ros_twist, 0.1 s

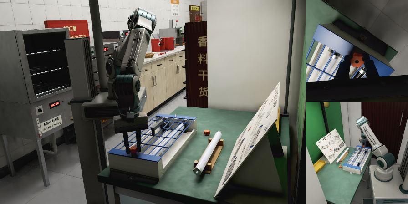R 203 -558 85, 0 -1 -100, -96 -28 0, 28. Base. Camera 360 -1363 485, -9 96 -28, 99 8 -7

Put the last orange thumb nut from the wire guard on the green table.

twist: {linear: {x: 0.000, y: 0.000, z: 0.000}, angular: {x: -0.01, y: 0.03, z: 2.10}}
gripper: {position: 0.020}
cmd_vel: {linear: {x: 0.000, y: 0.000}, angular: {z: 0.00}}
